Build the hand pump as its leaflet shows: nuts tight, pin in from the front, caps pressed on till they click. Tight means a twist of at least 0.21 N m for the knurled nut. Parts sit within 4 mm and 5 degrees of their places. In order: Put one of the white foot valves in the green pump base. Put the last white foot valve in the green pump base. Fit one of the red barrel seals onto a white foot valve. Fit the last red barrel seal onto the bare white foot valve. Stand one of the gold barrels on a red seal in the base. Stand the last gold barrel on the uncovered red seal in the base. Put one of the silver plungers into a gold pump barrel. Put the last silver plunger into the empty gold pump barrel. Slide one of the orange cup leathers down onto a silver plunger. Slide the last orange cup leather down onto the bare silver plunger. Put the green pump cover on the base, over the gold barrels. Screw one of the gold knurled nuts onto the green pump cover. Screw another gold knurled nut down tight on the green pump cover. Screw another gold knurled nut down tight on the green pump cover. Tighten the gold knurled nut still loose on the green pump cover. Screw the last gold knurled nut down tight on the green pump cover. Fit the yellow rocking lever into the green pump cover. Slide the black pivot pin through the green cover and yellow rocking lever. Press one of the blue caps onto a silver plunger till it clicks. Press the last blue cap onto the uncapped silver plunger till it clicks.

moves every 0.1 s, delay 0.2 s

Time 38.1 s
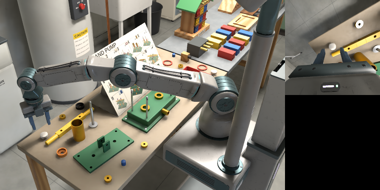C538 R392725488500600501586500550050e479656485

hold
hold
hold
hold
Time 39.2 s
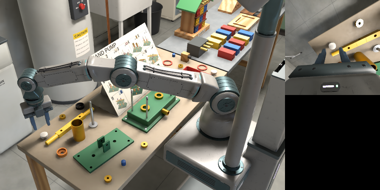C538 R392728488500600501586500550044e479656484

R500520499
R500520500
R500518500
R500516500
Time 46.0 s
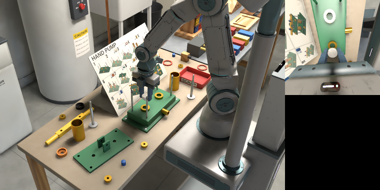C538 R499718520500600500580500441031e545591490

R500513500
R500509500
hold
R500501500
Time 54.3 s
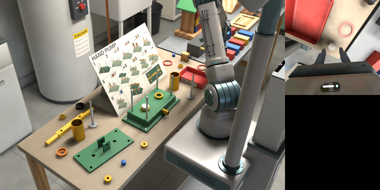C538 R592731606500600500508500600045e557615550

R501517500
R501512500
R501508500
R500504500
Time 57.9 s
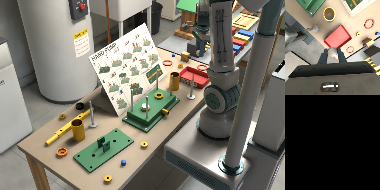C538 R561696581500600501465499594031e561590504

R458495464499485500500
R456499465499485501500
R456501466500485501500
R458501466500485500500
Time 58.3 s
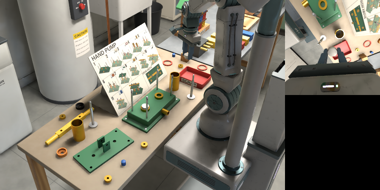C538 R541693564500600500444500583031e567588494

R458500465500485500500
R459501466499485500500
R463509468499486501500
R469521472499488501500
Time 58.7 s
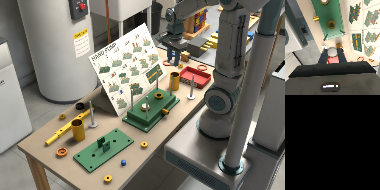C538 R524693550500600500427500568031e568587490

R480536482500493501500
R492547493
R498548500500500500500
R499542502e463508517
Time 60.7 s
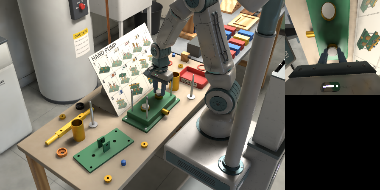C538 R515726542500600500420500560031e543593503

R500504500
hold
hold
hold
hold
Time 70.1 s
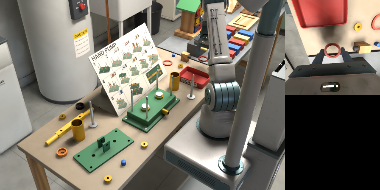C538 R578719620500600500420500560055e565613550

R477467471
R473475465
R471479462
R470482461
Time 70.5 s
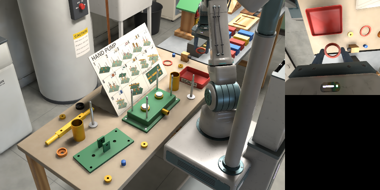C538 R569707608500600500420500560055e563603536

R469483461
R469483462
R469484462
R468486461
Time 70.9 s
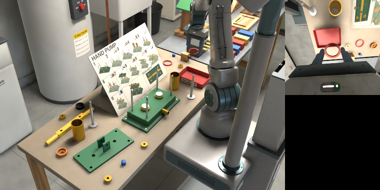C538 R557700594500600500420500560055e561595520

R468489460
R468492461
R468495462
R467496462
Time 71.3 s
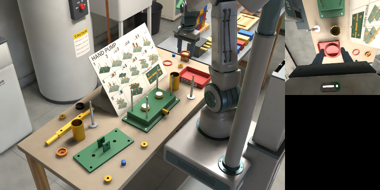C538 R544695578500600500420500560055e562590505

R466497461
R467498459
R468499458
R469499459
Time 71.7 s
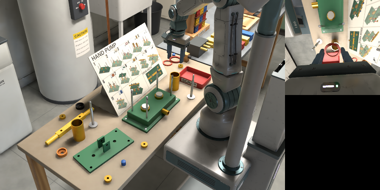C538 R530694562500600500420500560055e565588496

R470501461
R474512467
R480525474
R488539485
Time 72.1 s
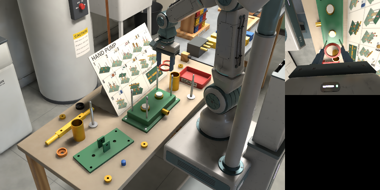C538 R517697544500600500420500560055e566588490

R495546494
R499546498
R500540499
R500530500
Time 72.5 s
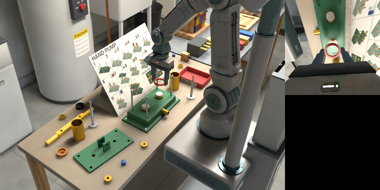C538 R515713541500600500420500560055e557589499

R500521501
R500511501
hold
hold
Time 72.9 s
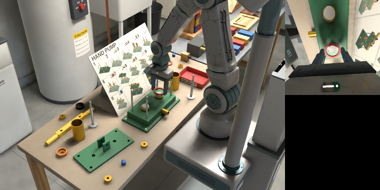C538 R515723541500600500420500560055e551592506

hold
hold
R500503501
R499507501
R499509502
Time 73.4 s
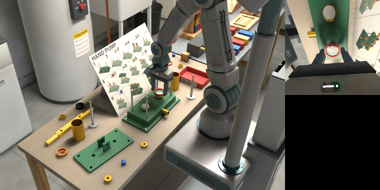C538 R515723541500600500420500560055e550592506

R500508501
R501505501
hold
hold
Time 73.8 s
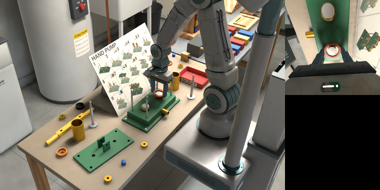C538 R515727542500600500420500560055e548593509

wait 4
R499501499
hold
R499503499
R500504500
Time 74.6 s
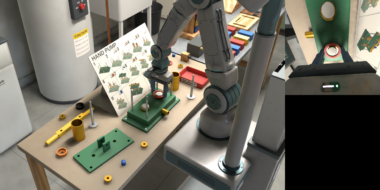C538 R515727542500600500420500560055e548593509

R500505500
R500504500
R500504500
R499504500
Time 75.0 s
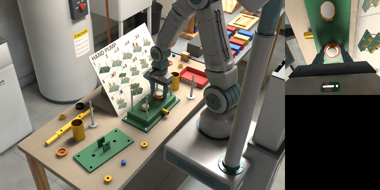C538 R514729542500600500420500560055e547594510

hold
R499501500
R499501499
Re496500498
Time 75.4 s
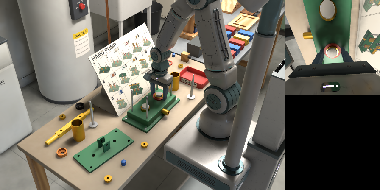C538 R514730542500600500420500560055e546595511

hold
hold
hold
hold
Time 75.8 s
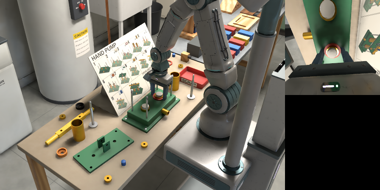C538 R514730542500600500420500560055e545595511

hold
R499500500500500500513
hold
hold
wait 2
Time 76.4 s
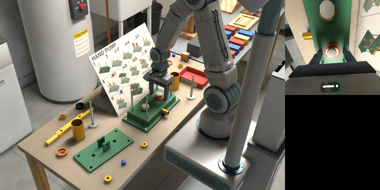C538 R514730542500600500420500560068e544595511

hold
R500488500
R500474500
R500458500
R501450500
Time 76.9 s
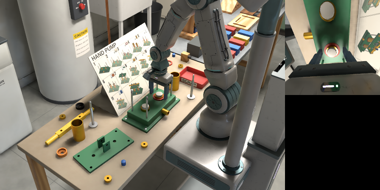C538 R514725542500600500420500560068e548593507

R501446500
R501448500499501500500
R506455510499505500500
R512466522500510500500
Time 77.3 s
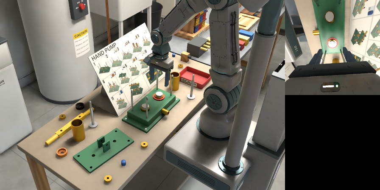C538 R515701542499600500421500561068e562588494

R518481534500515500500
R522493540500518500504
R524500542499519499500
R524501542500519499500
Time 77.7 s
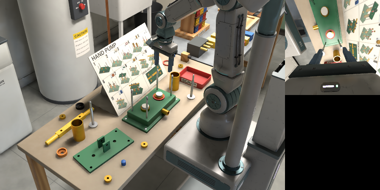C538 R521694554499600500433499574070e564588493

R524501542500519500500
R524502542500519500500
R523503542500519500500
R521503542501519500500
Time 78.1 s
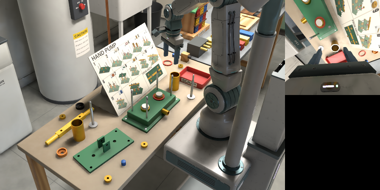C538 R532695573499600499459501591072e560589503

R518504541501519500500
R514506541501519500500
R508509542500519499500
R504511543500519500500
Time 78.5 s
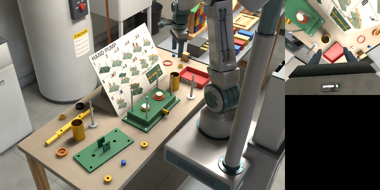C538 R539697591499600500486500599072e556593515

R500513544500519500500
R497514544501519500500
R492516543501519500500
R488518543501519500500
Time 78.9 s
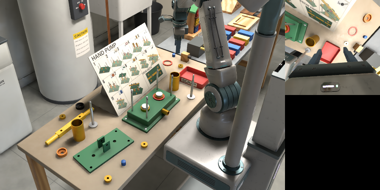C538 R539702607500600499510501600072e550601530

R488519543500519500500
R489521543500518500500
R491528539501517500500
R492537532501514500500
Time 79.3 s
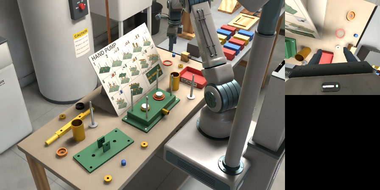C538 R534711627500600499539501592072e544614545

R495541520501509500500
R497540510501504500500
R499532503
R500523500
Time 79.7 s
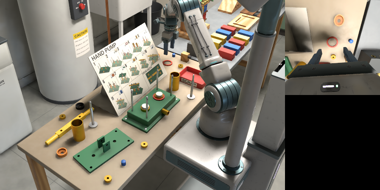C538 R532727634500600500549500587072e540627556

R500512500
R500504500
hold
hold
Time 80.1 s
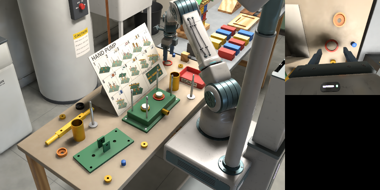C538 R532732634500600500549500587072e540630558

hold
R499504499500501500497
R498508499
R498513499500500500497e495507503
R498515499
R499515499
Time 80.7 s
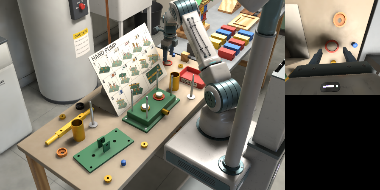C538 R532734634500600500550500587066e539631558

R500514500
R501511500
R500507500
R500503499
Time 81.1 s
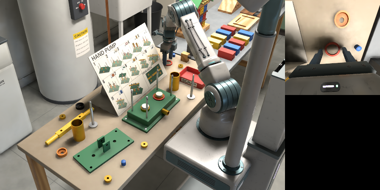C538 R532741634500600500550500587066e538634560

hold
R500500500
hold
R500500500500500500497
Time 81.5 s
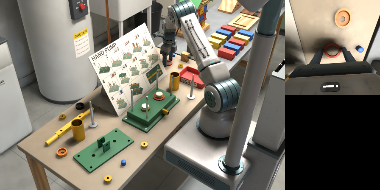C538 R532741634500600500550500587066e538635560

hold
R500500500500500500497
hold
R500500500500500500497
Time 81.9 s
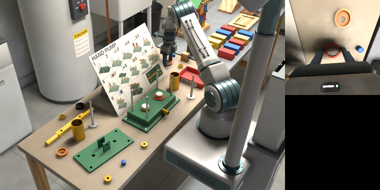C538 R532741634500600500550500587060e538635560

hold
R500500500500500500497
hold
R500500500500500500497
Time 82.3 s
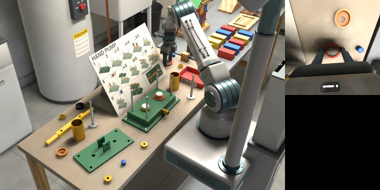C538 R532741634500600500550500587054e538635560

hold
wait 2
R500488500
R500474500
R500459500
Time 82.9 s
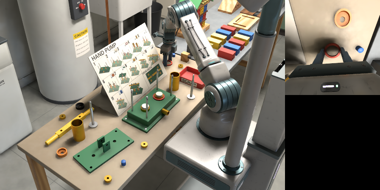C538 R532740634500600500550500587053e538634560

R500452499500501500500
R502449492500503500500
R506451482500507500500
R509459469499512500500
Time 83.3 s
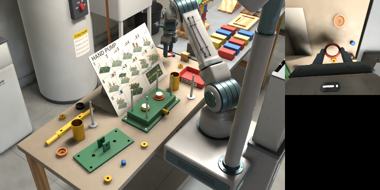C538 R532722633500600501551500586053e540624553

R510467460499516500500
R509475455499518500500e501466460
R508478454500519500500
R508480454500519500500
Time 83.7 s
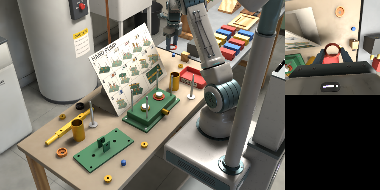C538 R536707618500600500568500573053e542610539

R509481454499519500500
R507482454499519500500
R502484454499519500500
R497486453499519499500
